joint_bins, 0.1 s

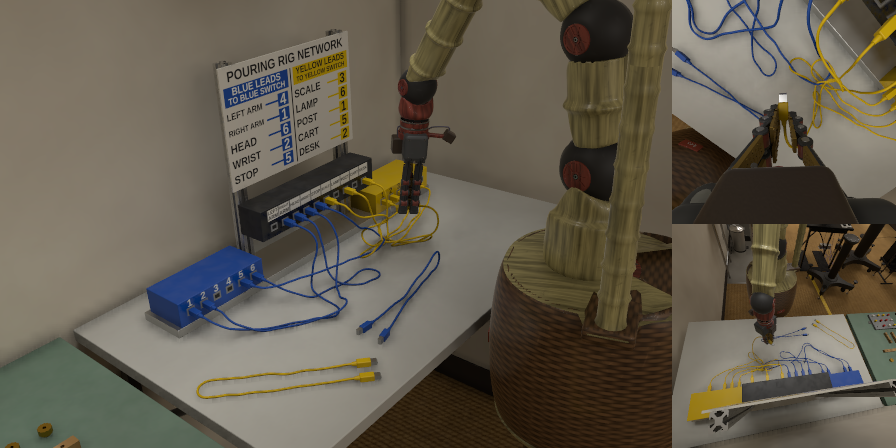R joints 28 7 28 111 9 31 -64, 455 -204 162, 8 4 -100, 48 -88 0, 14. Torso joints 252. Base. Camera -66 1212 864, 40 -80 -44, -90 -42 -6

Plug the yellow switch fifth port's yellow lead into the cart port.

130 130 128 126 129 127 139 15 128 128 128 128
